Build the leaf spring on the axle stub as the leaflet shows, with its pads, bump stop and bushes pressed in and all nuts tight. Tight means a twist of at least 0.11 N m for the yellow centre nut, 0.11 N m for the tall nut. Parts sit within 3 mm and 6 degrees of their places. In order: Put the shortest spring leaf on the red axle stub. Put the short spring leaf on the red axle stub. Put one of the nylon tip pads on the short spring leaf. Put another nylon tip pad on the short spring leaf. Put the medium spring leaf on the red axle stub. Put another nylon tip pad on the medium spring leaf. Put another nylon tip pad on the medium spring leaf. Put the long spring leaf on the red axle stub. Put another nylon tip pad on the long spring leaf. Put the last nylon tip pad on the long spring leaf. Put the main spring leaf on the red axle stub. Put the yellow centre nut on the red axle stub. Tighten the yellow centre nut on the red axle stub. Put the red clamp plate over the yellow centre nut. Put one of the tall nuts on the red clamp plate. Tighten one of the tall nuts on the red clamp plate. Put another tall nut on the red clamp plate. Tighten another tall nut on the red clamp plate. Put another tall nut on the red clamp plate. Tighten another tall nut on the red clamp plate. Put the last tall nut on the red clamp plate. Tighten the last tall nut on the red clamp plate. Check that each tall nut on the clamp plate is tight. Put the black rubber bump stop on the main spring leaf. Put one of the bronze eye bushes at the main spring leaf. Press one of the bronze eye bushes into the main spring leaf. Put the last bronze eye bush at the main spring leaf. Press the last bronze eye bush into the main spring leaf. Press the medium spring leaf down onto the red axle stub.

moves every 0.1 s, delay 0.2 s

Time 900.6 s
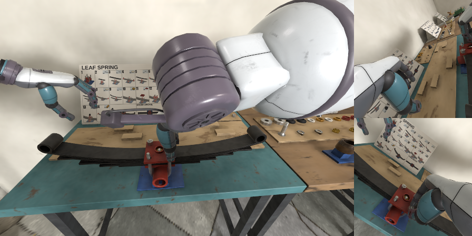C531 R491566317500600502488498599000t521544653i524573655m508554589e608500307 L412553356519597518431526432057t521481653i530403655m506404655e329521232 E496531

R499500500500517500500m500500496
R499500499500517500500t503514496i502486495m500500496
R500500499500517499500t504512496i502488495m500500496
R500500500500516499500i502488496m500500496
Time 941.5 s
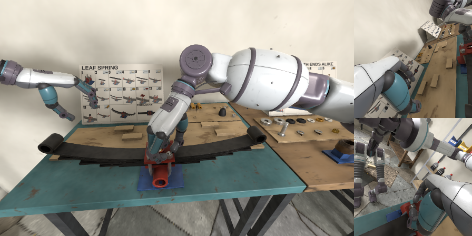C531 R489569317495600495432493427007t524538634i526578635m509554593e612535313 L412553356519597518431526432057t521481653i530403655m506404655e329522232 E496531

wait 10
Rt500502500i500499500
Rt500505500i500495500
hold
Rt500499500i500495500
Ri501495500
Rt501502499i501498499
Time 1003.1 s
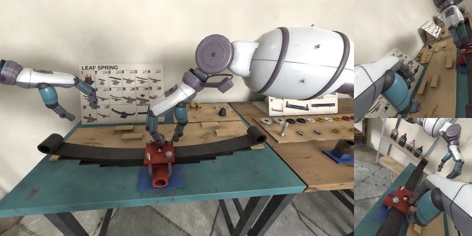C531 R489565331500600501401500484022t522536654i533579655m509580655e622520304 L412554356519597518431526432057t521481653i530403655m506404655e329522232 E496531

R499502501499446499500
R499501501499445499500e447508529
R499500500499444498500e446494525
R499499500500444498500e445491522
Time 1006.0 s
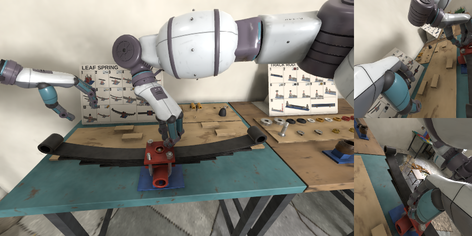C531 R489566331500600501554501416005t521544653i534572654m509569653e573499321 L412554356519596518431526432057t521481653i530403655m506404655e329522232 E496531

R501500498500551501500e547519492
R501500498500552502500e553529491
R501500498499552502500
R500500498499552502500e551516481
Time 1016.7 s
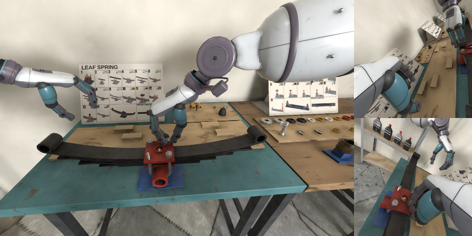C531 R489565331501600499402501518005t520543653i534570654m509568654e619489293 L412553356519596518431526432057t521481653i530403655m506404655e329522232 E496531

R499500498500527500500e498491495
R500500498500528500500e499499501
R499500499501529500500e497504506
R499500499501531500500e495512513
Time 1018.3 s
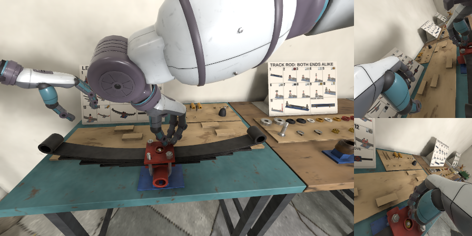C531 R489566331499600500581501558005t521544652i534570654m509569653e578480310 L412554356519597518431526432057t521481653i530403655m506404655e329522232 E496531

Rt503515495i497492497m499493497
R501500501500500499500
Rt502512497i498493498m499495498
Rt501505499i500497500m500499500
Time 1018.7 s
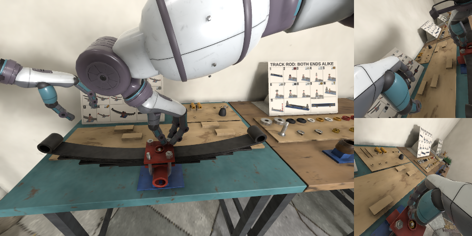C531 R489565331499600500591501541005t521544652i534571654m509568653e571478311 L412553356519597518431526432057t521481653i530403655m506404655e329522232 E496531

Rt499500500i501500500m501501500
Rt500500499i501501500m501502500
Rt500500499
Rt500500499i500502499m500502500
Rt500498500i500503499m500504500
Rt500496500i500507500m500509501
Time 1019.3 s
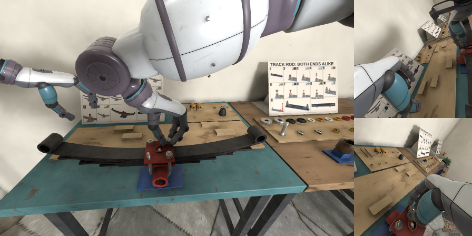C531 R489565331500600500591500541009t521541653i535572654m509569653e571478311 L412553356519596518431526432057t521481653i530403655m506404655e329522232 E496531

R500500500t500495501i499506501m500510502
Rt501496501m500506501
Rt500497501
Rt500498501
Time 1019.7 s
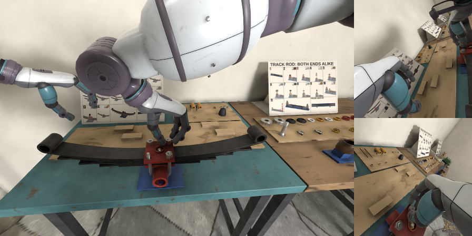C531 R489565331500600500591500541018t521538652i535578654m509577654e571478311 L412553356519597518431526432057t521481653i530403655m506404655e329522232 E496531

R500501499500498500500
R499500499500480500500t500499500
R499499499500459500500e531502494
R500499499500447500500
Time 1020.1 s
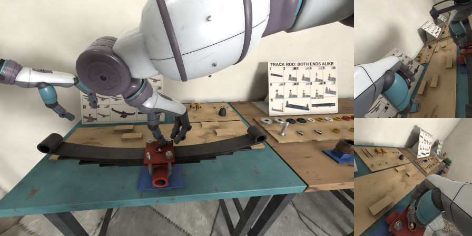C531 R489565331500600500589500545020t522539653i534579654m509579654e572478311 L412553356519596518431526432057t521481653i530403655m506404655e329522232 E496531

R501499499500444501500e555511488
R501500499500444501500
R501500499500445501500t498496501e565525483
R501501500500447502500e563530481
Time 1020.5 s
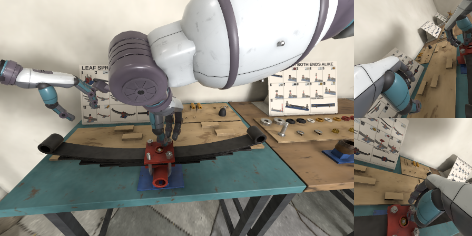C531 R489565331501600499535501594019t523540652i534579654m509579654e587482308 L412553356519596519431526432057t521481653i530403655m506404655e329522232 E496531

R501500500500449502500t499499500
R501499500500453502500e549531483
R501499501500457502500
R500499501500460502500e530526489
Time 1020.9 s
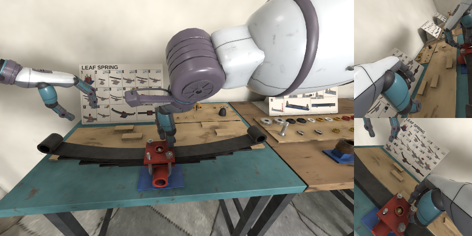C531 R489565331502600499461501592022t521536653i534579654m509579654e611492301 L412553356519596519431526432057t521481653i530403655m506404655e329522232 E496531

R500500501499461502500
R500500501499462502500e516536501
R500500501499463502500
R501500501499463501500
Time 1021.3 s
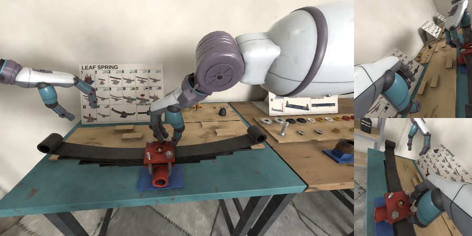C531 R489564331501600500417501556022t521536653i534579654m509579654e623502297 L412553356519596518431526432057t521481653i530403655m506404655e329522232 E496531

R500499501499462501500
R499500500499461501500
R499501500499458500500e480524521
R500502500499455499500
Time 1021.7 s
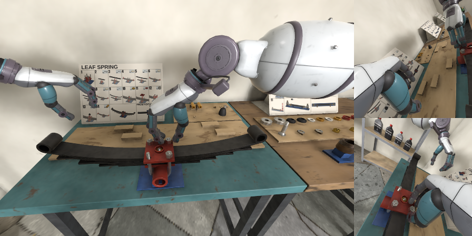C531 R489564331500600501400500504022t521536653i533579654m509579654e624515301 L412553356519597518431526432057t521481653i530403655m506404655e329521232 E496531

R500502500499451499500e463520528
R500502500499447499500
R499501501499445499500e448511530
R499501500499444498500e445499527
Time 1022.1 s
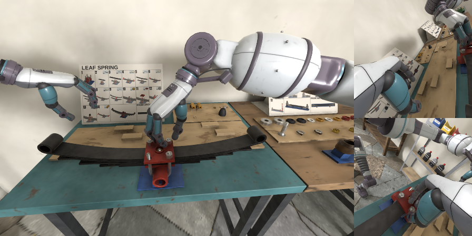C531 R489565331499600501419500441022t521536653i534579654m509579654e614526311 L412553356519597518431526432057t521481653i530403655m506404655e329522232 E496531

R498500500500444498500e446492523
R498499499500444498500e448491519
R499500500501444498500e452471512
R500501500501445498500m500501501e458446503 Le500497499
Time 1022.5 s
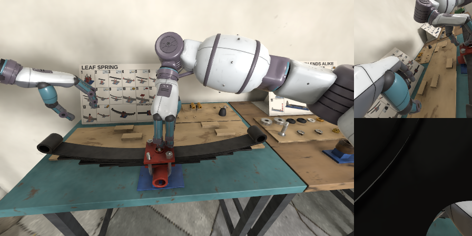C531 R489564331498600500487500401022t521536653i534579654m509579654e594527321 L412553356518597518431526432057t521481653i530403655m506404655e329521232 E496531

R500502499501445498500e462431495
R500502499501445498500e465436491
R500499500501458498500e476457492
R501500500501480498500
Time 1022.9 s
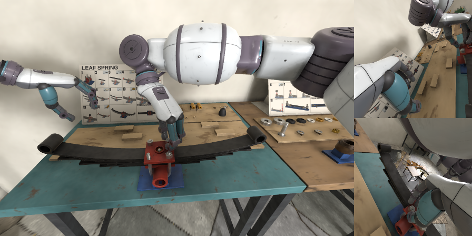C531 R489566331498600499562501422022t521536653i534579654m509579654e577510323 L412554356519597518431526432057t521481653i530403655m506404655e329522232 E496531

hold
hold
Rt500499500
R499499499t500503500i500497500m500496500
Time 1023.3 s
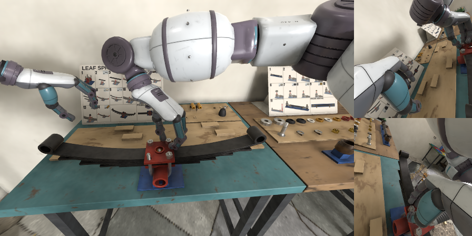C531 R489566331500600500581500441022t521536653i534579654m509579654e571500321 L412554356519597518431526432057t521481653i530403655m506404655e329521232 E496531

Rt500504500i500496500m500495500
Ri500495500m500495500
Rt500501500i500495500m500495500
Rt500498500i500495500m500495500
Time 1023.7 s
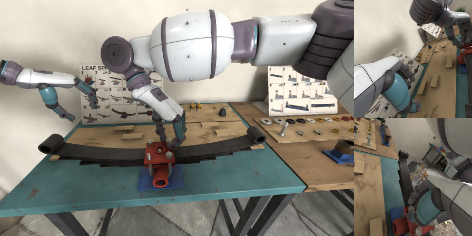C531 R489566331500600500581500441016t521539653i534576655m509576654e571500322 L412554356519596518431526432057t521481653i530403655m506404655e329521232 E496531

Ri500495500m500495500
Ri500495500m500495500
Ri500499500m500495500
Rt500501500i499499500m500500499
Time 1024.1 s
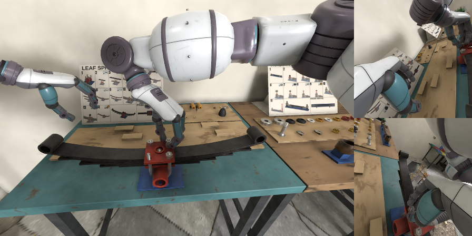C531 R489566331500600500581500441012t521537653i534570655m509569655e570500322 L412554356519597518431526432057t521481653i530403655m506404655e329521232 E496531

Rt501508498i499496498m500498498
Rt501513497i499493498m500496497
Rt501512497
R500500500500513500500
R500500500500533500500t501511497i498493497m499495498e512499497
R501500501500546501500i498492497e520497494
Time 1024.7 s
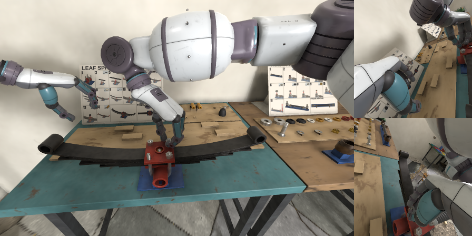C531 R489566331500600500581500441007t521540653i534569655m509567653e570500322 L412554356519597518431526432057t521481653i530403655m506404655e329521232 E496531

R501500501500550501500t502513497i498492497m499495499e528497492
R501499501500551501500t503514496i498491497m500495498
R501499501499552501500t504516496m500494498e542512492
R501500501499552501500i497490496m500494497e550527492
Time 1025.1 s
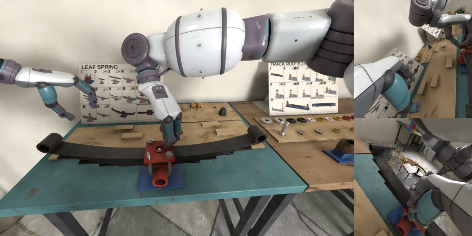C531 R489565331501600501535501407005t520541652i534568654m508566653e578498319 L412553356519597518431526432057t521481653i530403655m506404655e329521232 E496531

R502500500500551501500t503517495m499493497
R502500500500551502500i497489496e552516482
R502500500500551502500
R502500500500551502500
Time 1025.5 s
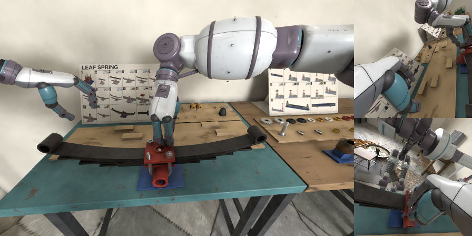C531 R489565331502600500462501407005t520541653i534568655m509566654e595504315 L412553356519597518431526432057t521481653i530403655m506404655e329521231 E496531

R501500499500551501500
R501500499501549501500e534476467
R501500499501545501500e524466468
R501500499501541502500e514461470
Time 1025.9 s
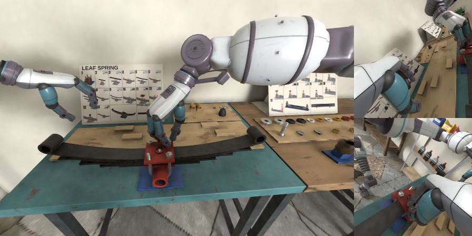C531 R489566331502600499409501458004t520542653i534568655m508565654e613504305 L412554356519596518431526432057t521481653i530403655m506404655e329521232 E496531

R501500499501534502500
R500500499501529501500e496459476
R500501499501527500500e491461480
R500501499501527499500e494476487
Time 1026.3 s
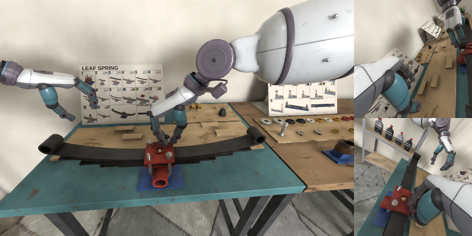C531 R489566332500600499401500516004t520542653i534568655m508565654e620489294 L412554356519596518431526432057t521481653i530403655m506404655e329521232 E496531

R500501498501527499500e497490495
R500501498500528500500e498499501
R500501498501528500500t504516495e498506507
R500501498501532499500e495515516
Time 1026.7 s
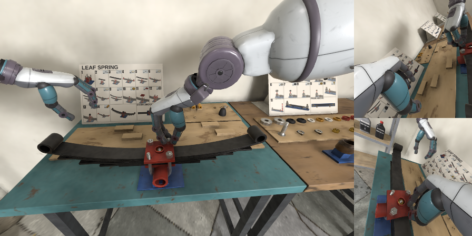C531 R489565331500600499415501553004t520542653i534568655m508565654e617478288 L412553356519597518431526432057t521481653i530403655m506404655e329521232 E496531

R500501498501537499500e489522525
R499501499500541500500e480527532
R499501499500546500500e466517534
R499501499500549499500
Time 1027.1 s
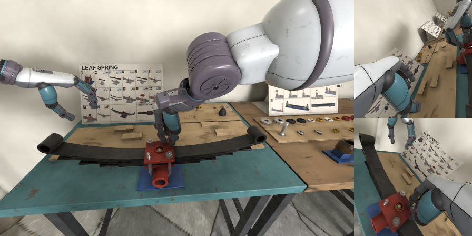C531 R489566331500600499449500586004t520542653i534568655m508565654e615484294 L412553356519597518431526432057t521481653i530403655m506404655e329521232 E496531

R498501499501551498500e440479521
R499501499501551498500
R499501500500551498500e439481515
R499501500499551498500
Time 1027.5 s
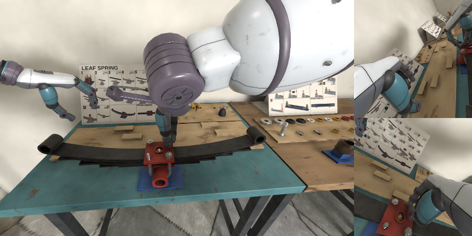C531 R489566331498600499516501599004t521542653i534568655m508565653e599485305 L412553356518597518431526432057t521481653i530403655m506404655e329521232 E496531

R499501500500552498500e448491511
R499501500500545498500
R499500500500526498500
hold
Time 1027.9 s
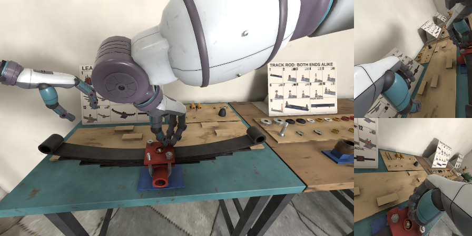C531 R489566331498600500579502561004t521542653i534568655m508565653e577480311 L412554356519597518431526432057t521481653i530403655m506404655e329521232 E496531

R499500500500501499500
Ri497489496m500495498
Rt503511498i498491497m501497499
Rt502507498i498494498m500498499
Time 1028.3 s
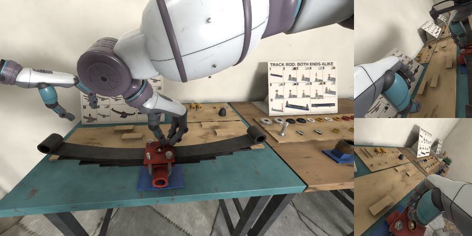C531 R489566331500600501591500541004t521542653i534568655m508565654e571479312 L412553356519597518431526432057t521481653i530403655m506404655e329521232 E496531

Rt500502499i500498499m500499499
Rt500500499i500500499m499500500
Rt500499500
Ri499501500m500501500
Rt500499500m500501500
Rt500497500i499504500m500504500
